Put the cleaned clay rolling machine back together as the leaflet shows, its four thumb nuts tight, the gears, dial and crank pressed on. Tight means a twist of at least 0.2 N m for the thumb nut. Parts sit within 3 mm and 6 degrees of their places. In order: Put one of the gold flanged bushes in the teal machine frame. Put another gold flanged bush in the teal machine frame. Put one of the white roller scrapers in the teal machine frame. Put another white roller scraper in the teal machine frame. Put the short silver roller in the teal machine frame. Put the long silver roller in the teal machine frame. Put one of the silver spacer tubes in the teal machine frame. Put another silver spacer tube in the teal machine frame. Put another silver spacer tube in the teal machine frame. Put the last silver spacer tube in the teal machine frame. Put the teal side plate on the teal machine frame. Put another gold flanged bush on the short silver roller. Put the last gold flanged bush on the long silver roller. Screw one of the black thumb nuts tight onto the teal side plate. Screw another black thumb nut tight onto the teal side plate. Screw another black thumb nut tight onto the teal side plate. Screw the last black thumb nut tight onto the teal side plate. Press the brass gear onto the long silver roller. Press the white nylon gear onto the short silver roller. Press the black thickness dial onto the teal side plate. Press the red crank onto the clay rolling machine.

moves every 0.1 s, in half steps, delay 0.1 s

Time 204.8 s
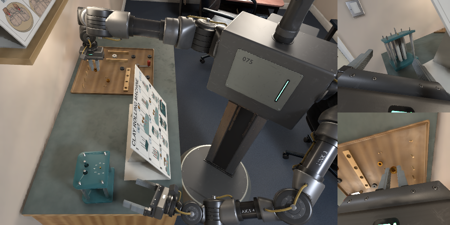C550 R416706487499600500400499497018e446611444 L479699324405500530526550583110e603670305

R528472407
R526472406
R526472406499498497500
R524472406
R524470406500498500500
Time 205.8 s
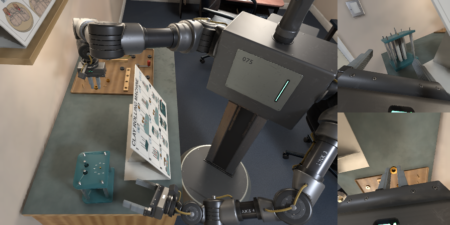C550 R429691439499600500400499495018e461598397 L479699324405500530526550583110e603670305

R523472408
R523472408501498498500
R523472408
R523472408498498499500
R520476404e559474456
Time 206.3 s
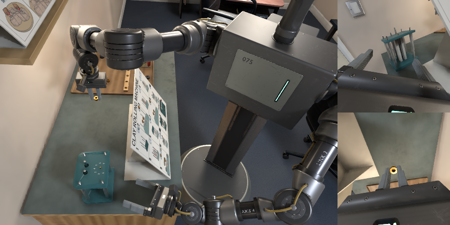C550 R435684416500600501400500493018e476592379 L479699324405500530526550583110e603670305

R518480405500498500500
R512482403
R509486401
R504490401
R502494400
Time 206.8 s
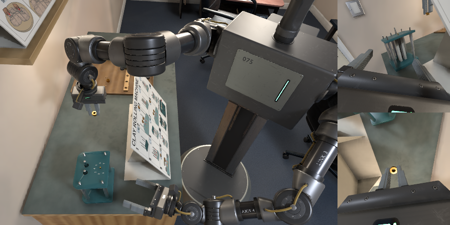C550 R438680391500600501400500492018e490588369 L479699324405500530526550583110e603670305

R502494400
R503494403e522494490
R502494400
R501494402
R501496402
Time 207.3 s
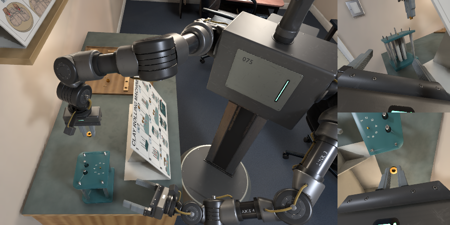C550 R439678365500600501400500492018e497587365 L479699324405500531526550583110e603670305

R502496400
R502496400
R503498405
R501514428
R500530456
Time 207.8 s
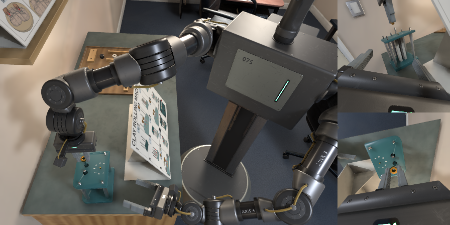C550 R440678340500600501400500492018e496590365 L479699324405500530526550583110e603670305

R499532482
R501524494
hold
hold
hold
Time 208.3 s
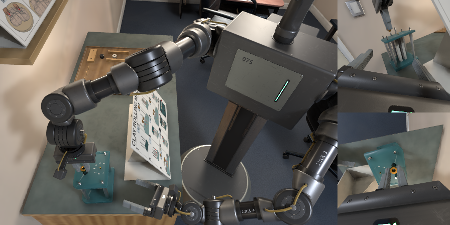C550 R440683336500600500400500492018e493595365 L479699324405500530526550583110e603670305

hold
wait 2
R499502502
R499504502
R499506502
R500508500
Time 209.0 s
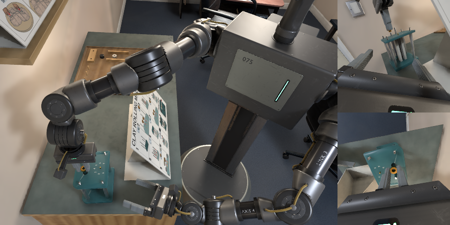C550 R440684336500600500400500492018e493596365 L479699324405500530526550583110e603670305

R500508500
R500508500
R500508500
R500510500
R500510500
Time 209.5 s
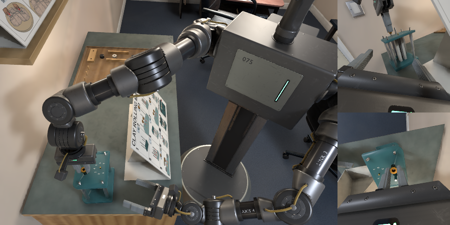C550 R439686336500600500400500492018e493597364 L479699324405500530526550583110e603670305

R500510500
R502510501
R502508501
R500508500
R500506500
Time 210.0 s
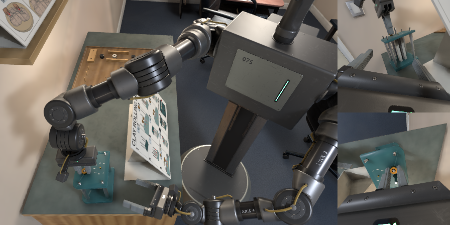C550 R439689336500600500400500492018e493599364 L479699324405500530526550583110e603670305

R500506500
R500506500
R500506500
R500504500
R500504500
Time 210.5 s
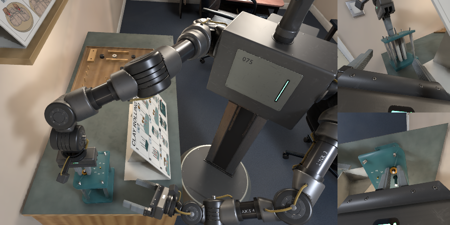C550 R439690336500600500400500492018e492600364 L479699324405500530526550583110e603670305

hold
hold
R500502500500500500514
R500502500500500500512
hold
hold
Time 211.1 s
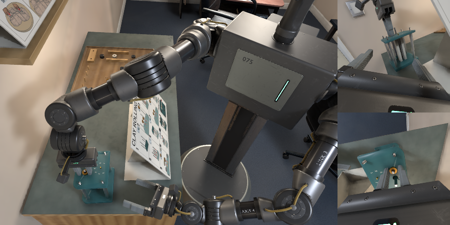C550 R439691336499600500400499492031e492600364 L479699324405500530526550583110e603670305

hold
R500502500
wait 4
R500494500
R500484500
R500466500
R502450505
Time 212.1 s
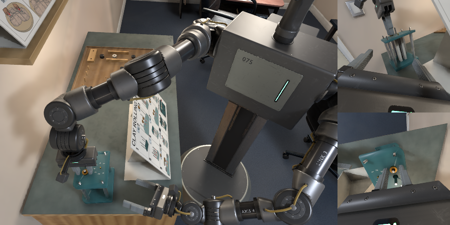C550 R439689336500600500400500492030e492599364 L479699324405500530526550583110e603670305

R502442525
R501446546e517450505
R499470572500502500500
R499492587500504500504
R497504597
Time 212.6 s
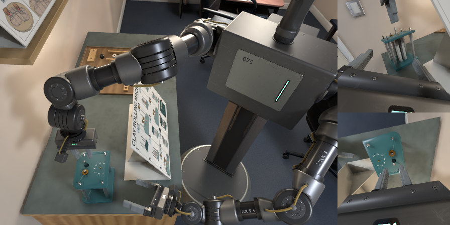C550 R439678347499600500400499493030e496589365 L479699324405500531526550583110e603670305

R497504597501502498500
R497504597501502498500
R497504595
R499504596502504501500
R499504596502504501503e479494513
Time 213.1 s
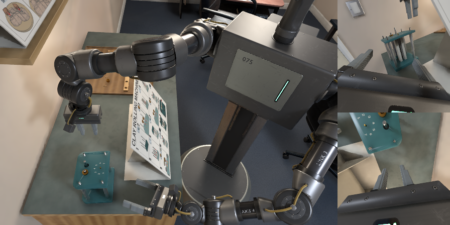C550 R438679372500600499400500495034e496588365 L479699324405500531526550583110e603670305

R499506596
R499506598501502498496
R498508600
R495508596500502500497
R495512596
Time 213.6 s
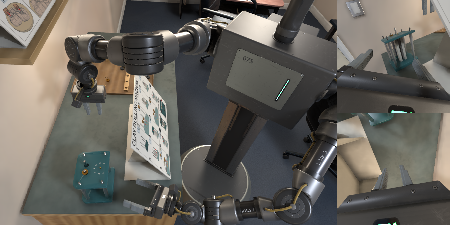C550 R438680397500600499400500497033e489588370 L479699324405500531526550583110e603670305

R496516594502502501500
R496520594
R494522593e447512546
R494526593
R495526592
